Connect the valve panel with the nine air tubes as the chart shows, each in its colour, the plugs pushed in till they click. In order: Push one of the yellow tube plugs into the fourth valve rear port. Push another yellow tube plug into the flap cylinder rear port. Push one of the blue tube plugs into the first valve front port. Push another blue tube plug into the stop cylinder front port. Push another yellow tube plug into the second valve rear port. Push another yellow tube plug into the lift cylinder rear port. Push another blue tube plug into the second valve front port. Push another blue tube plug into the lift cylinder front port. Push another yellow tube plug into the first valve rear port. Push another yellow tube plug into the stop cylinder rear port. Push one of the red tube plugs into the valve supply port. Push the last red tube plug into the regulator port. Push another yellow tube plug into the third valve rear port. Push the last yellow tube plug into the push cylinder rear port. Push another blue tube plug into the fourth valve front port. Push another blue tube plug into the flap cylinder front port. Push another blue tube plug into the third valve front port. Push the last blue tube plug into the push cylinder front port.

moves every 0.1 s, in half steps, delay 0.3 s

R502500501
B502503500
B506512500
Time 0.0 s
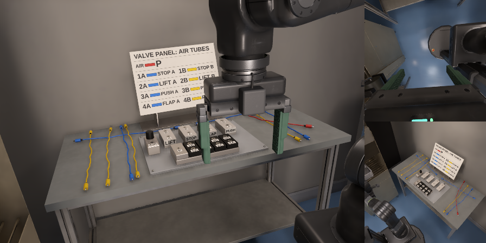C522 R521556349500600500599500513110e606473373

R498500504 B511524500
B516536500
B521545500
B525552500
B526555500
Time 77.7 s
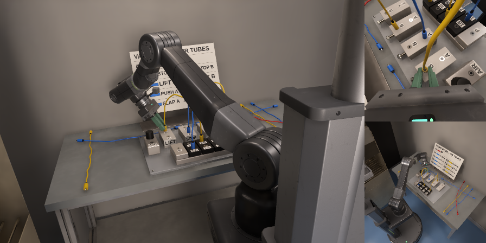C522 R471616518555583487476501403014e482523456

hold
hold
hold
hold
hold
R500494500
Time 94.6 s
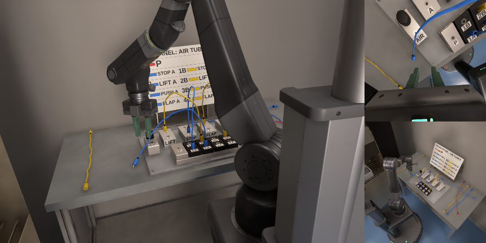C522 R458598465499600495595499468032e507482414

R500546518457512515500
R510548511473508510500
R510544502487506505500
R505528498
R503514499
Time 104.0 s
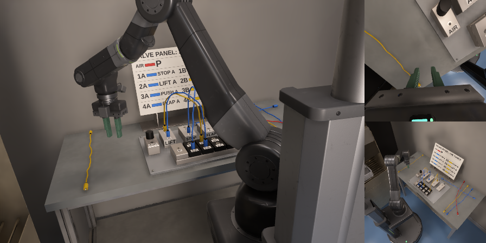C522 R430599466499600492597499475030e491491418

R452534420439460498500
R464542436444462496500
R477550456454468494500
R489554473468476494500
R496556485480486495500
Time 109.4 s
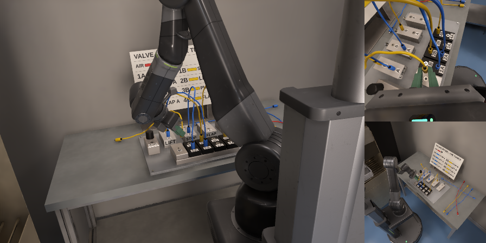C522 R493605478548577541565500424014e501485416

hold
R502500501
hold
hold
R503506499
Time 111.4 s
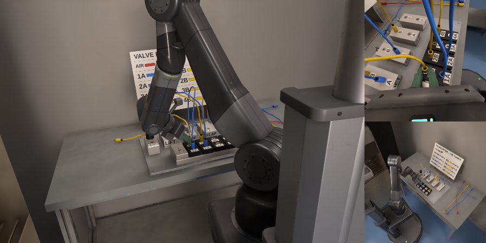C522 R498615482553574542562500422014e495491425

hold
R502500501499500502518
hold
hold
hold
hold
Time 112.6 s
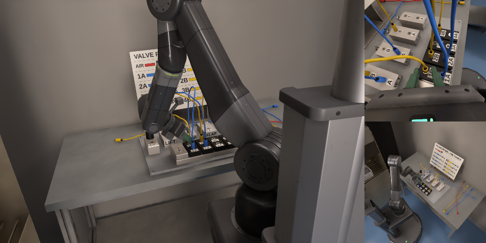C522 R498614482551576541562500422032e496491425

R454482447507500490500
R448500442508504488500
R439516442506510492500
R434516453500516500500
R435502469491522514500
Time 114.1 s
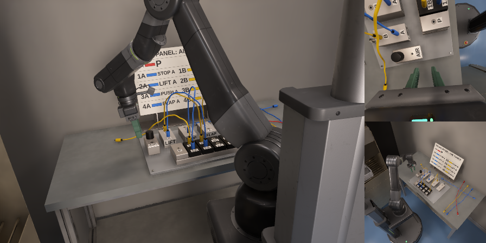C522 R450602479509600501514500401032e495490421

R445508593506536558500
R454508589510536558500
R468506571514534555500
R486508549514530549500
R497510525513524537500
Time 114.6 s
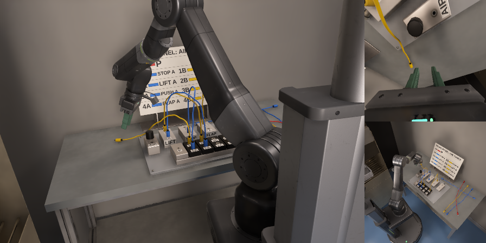C522 R432603504457590508481499402032e498495435

R505518509511516523500
R504520500506510512500
R504514500
R505508498
hold
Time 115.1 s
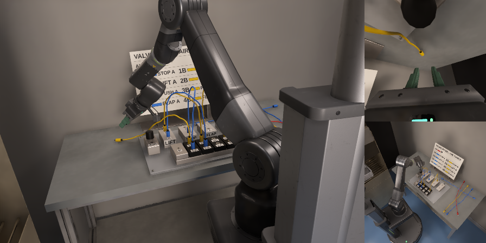C522 R429606514434569529460500408032e500497441

hold
R501498498
hold
R495502502501500503504
R485508508503502504500
R477516516505504504500
R472522518504504506500
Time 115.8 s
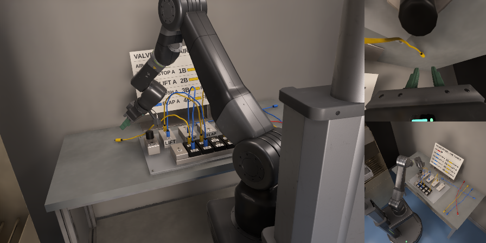C522 R429608514433568530459499409032e500498442

R471530519503502508500
R471536519503502508500
R475540515504504506500
R480542510
R488538506501502503500
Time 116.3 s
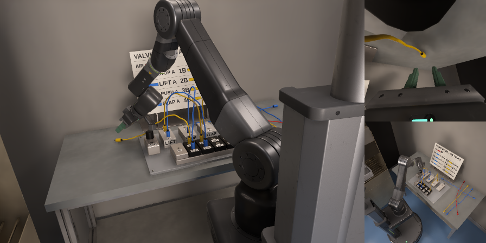C522 R422614518431564533457500410036e496504447

R496532503501500503500
R502524501
R503514499
R501506498
hold
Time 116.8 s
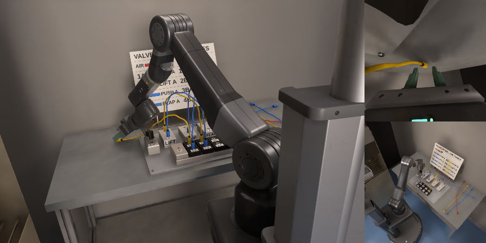C522 R417625522430561536455500411036e491513454

hold
hold
R503498499500500500464
hold
hold
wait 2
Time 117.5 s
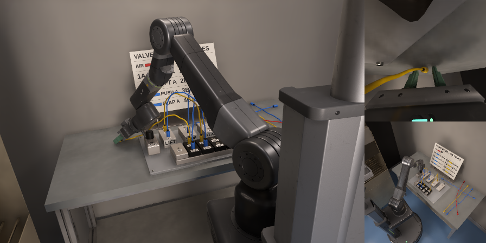C522 R417627522429561536455500411036e491514455

hold
R501492498
R501486498
R499476497499498497500
R495464497498494495500
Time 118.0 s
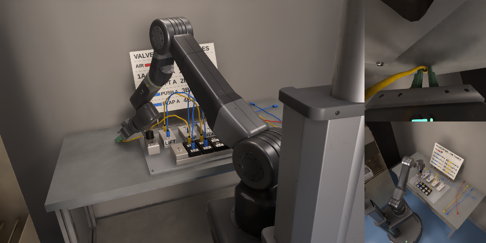C522 R417627522430561536455500411013e491514456

R493458501494490488500
R498466504492486481500
R523468508488482470500
R559456515486482460500
R596440521486488451500
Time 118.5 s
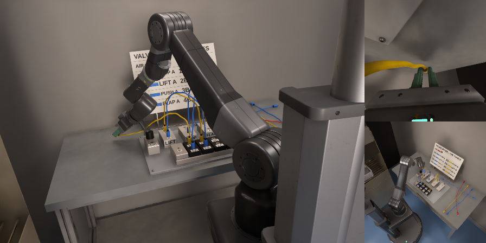C522 R416619522432567529460499408013e491511452

R612434524485494448500
R617434524485498447500
R617438524484502444500
R616442522482504440500
R616450522480506440500
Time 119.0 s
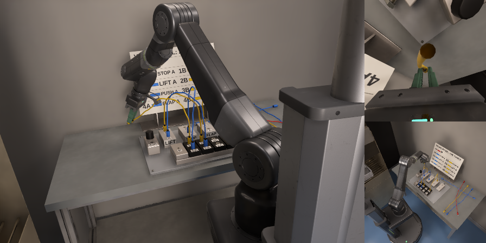C522 R436606527462592511471500404013e495505449

R616458517480508440500
R616468508479510441500
R607486498480512449500
R593510486481514456500
R576538474482514463500
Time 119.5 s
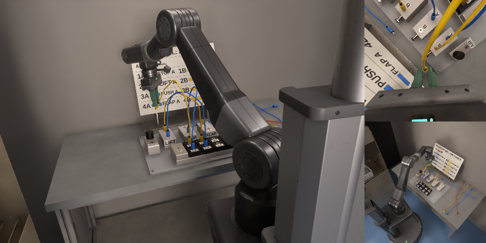C522 R467592533515599495466500406013e496509454

R565564466485514471500
R551574467490510480500
R536570475494506490500
R521550483497502496500
R513528491
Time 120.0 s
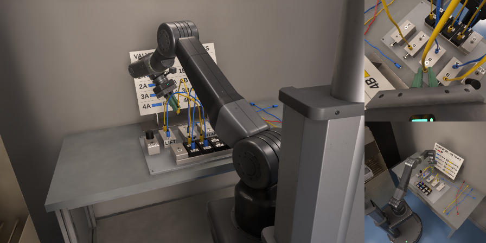C522 R488601528546586476454500411013e495517461

R506512496
hold
hold
hold
R503504495
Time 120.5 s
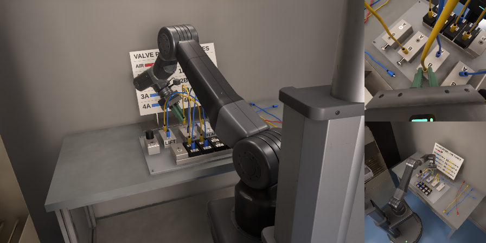C522 R492611525548584474452500412013e495520464

R505510494
R506510496
R505508498
R507506494
R510504494
R508508497
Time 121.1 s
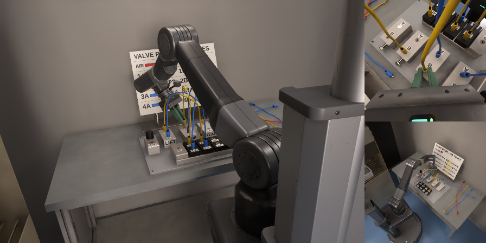C522 R493613525548584474452500412013e495520464

R504512497
R501520498
R501528498
R501526498
R503518499
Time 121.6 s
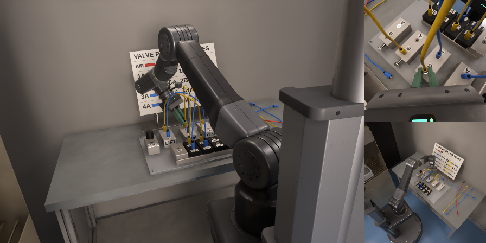C522 R493614524548584474452500412013e495521464

R504510497
R504504497
R504502497
hold
hold
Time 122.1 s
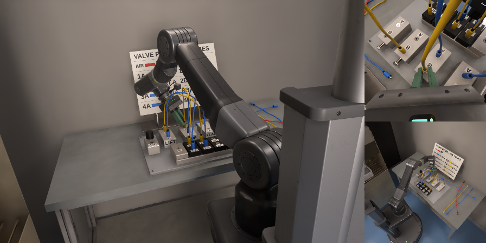C522 R493615524549583474452500412013e494522465

R504502497502500501517
hold
hold
hold
hold
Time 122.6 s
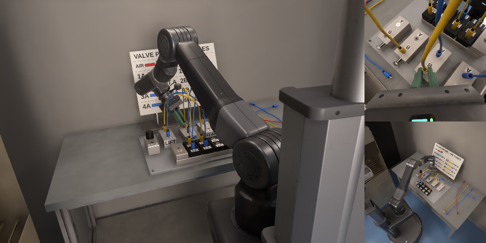C522 R493615524548584474452501412013e495521464

hold
R500494500
R496486503
R486464507501498503500
R471434515502496505500
R462408524504488511500
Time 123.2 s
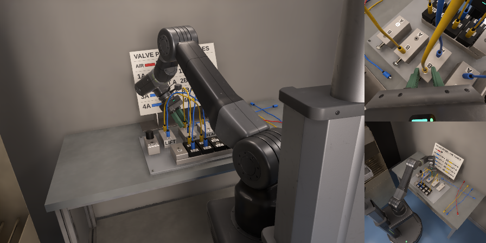C522 R493616524548584474452501412030e495521464

R459392530508478517500
R468386531509470522500
R480390533510462527500
R498408532508456530500
R523432526505452531500
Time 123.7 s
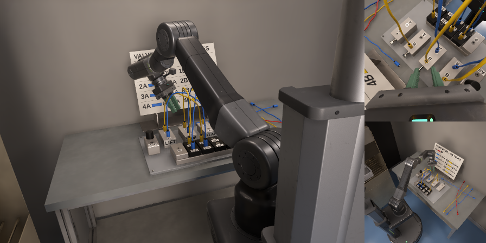C522 R486600529545587479458500409030e495516460

R550452521502448529500
R573466515498444528500
R591478510496442527500
R605490508495440524500
R614500503492440521500
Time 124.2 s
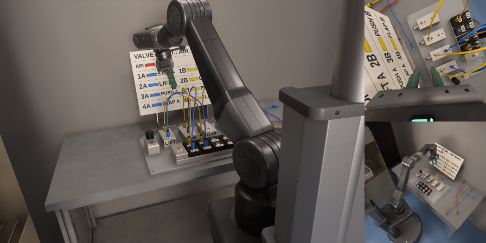C522 R487575537521598500502500400030e506502452

R616508497489440519500
R618514494487438518500
R620516495486438516500
R618520494485438513500
R617522491483438512500
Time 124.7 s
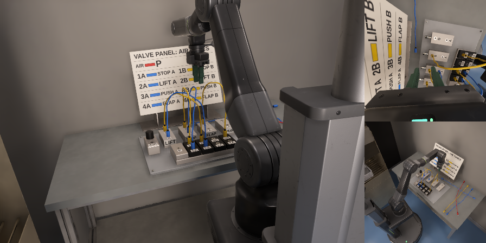C522 R515573539499600499555500416030e525494450

R618524489481438508500
R621524488480436506500
R621526488478436505500
R621528487477438502500
R621532487477438498500
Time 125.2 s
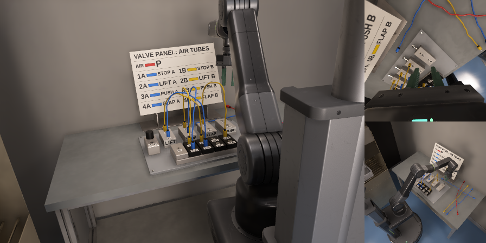C522 R548579538491598481592500461030e540500460

R620536484476438495500
R621540482475438492500
R624544481474438490500
R626546482474440485500
R623550483474440481500
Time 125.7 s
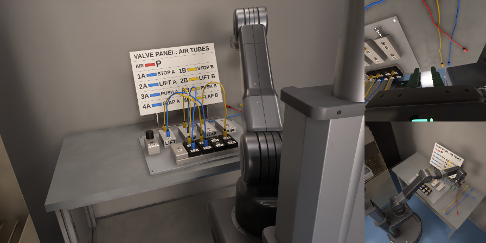C522 R581587535507591459598500518030e552513472

R619552483475442477500
R613558485479444475500
R596564488482450476500
R574568493486458478500
R548564496491470482500
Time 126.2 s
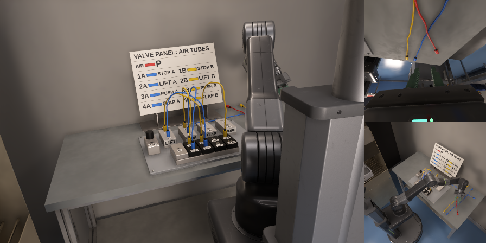C522 R615600530543576451574501567030e560523478

R525556499496484489500
R510540498500492496500
R501522498
R499508497
hold
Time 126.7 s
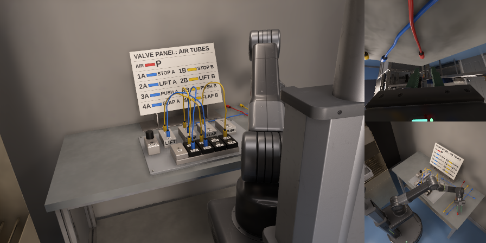C522 R634618528569561461549500587030e565530481

hold
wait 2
R496498498
R495496497
R495496497
hold
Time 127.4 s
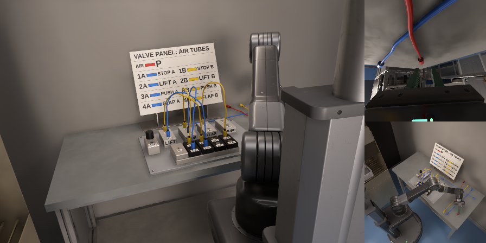C522 R634621528570561462548500588030e566532482

hold
R494508490501502498500
R490516484499504497500
R493524488498504499500
R498526495
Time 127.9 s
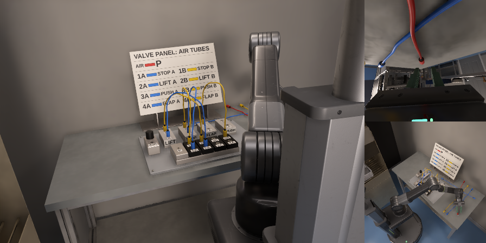C522 R634621528570561462548500588030e566531482

R499518497
R499510497
hold
hold
hold
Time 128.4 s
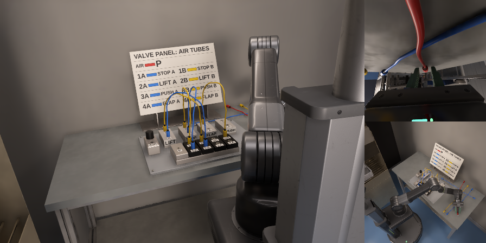C522 R633627526569560460550500587030e566535483

R499498497500500500470
hold
hold
hold
hold
hold
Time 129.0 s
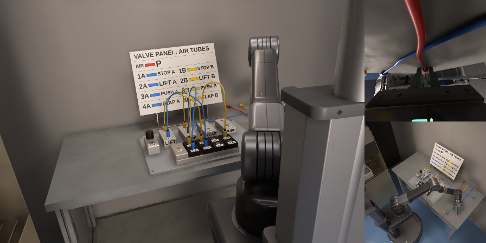C522 R633627526569560460550500587014e566535484

R496494498
R496490498
R491472500504502502500
R482446505506504507500
R464420512507506512500
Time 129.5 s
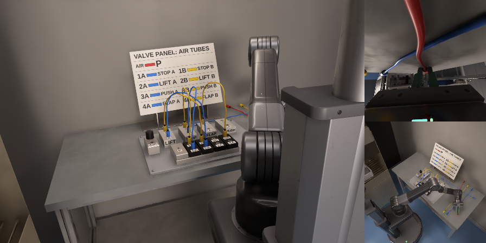C522 R632627526569560460550500587014e566535484

R445398518511510519500
R428388521516514523500
R417388521518516526500
R409396519518516526500
R406402517520518527500
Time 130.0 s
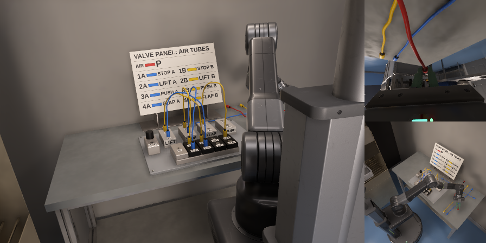C522 R623608530560570461555499583014e562524478

R400406515520518527500
R393406516523518526500
R384412516523520526500
R378422515524520525500
R375432516525520523500
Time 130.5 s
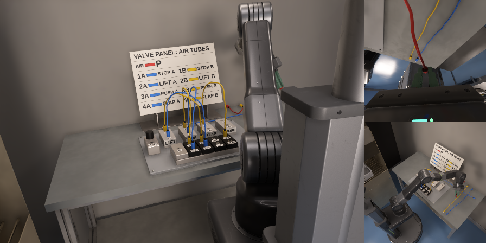C522 R598581535535589469567499574014e553509468

R371438514523520522500
R368444513524520520500
R364452511525520518500
R364458507525518518500
R363464504524518516500
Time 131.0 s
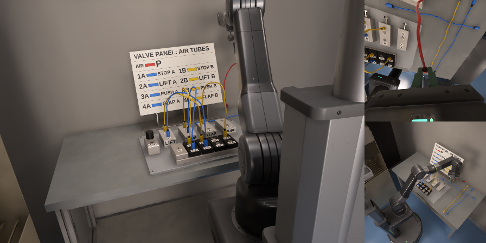C522 R565562540511598486580499560014e544498458

R363468499524518516500
R364470498524518514500
R367472497523518513500
R364476498522516510500
R363482495522514510500
